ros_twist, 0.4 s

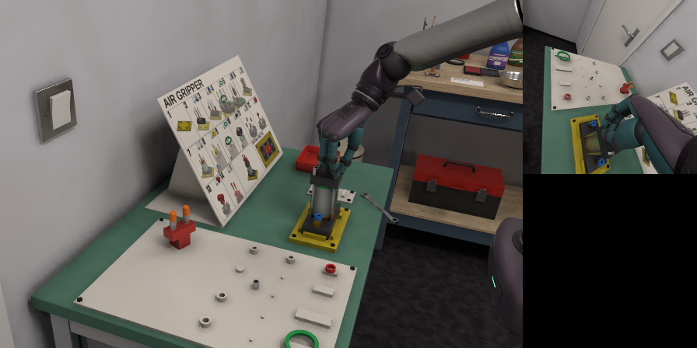R 471 -20 150, 0 -1 -100, 67 74 -1, 0, tips 15 38 124, 23 55 125, 6 52 124, -10 43 56, -22 42 51. Base. Camera 344 881 588, 27 -85 -46, -94 -33 6

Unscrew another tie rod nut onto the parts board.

twist: {linear: {x: 0.005, y: -0.001, z: 0.002}, angular: {x: 0.01, y: -0.01, z: 1.91}}
gripper: {position: 0.000}
thumb: {thumb_x: 0.002, thumb_y: -0.008, thumb_z: 0.003}
index: {index_x: 0.002, index_y: 0.003, index_z: 0.000}
middle: {middle_x: 0.000, middle_y: 0.000, middle_z: 0.000}
ring: {ring_x: 0.000, ring_y: 0.000, ring_z: 0.000}
little: {little_x: 0.000, little_y: 0.000, little_z: 0.000}
cmd_vel: {linear: {x: 0.000, y: 0.000}, angular: {z: 0.000}}
